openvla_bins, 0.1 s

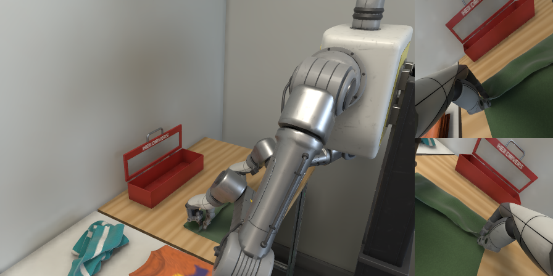R 107 210 1311, -1 91 42, -84 -23 49, 0, tips 17 40 134, 19 56 135, 7 47 73, -11 45 65. L -21 290 1140, -1 91 42, 84 24 -49, 0, tips 16 -38 135, 19 -53 134, 7 -47 72, -11 -44 65. Base. Camera 1570, 1 -91 -42

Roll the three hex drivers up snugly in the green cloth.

128 128 128 128 128 128 33 128 126 128 128 129 127 128 128 128 128 128 129 128 128 128 128 128 128 32 127 130 128 127 125 128 128 127 129 128 128 128 128 128 128
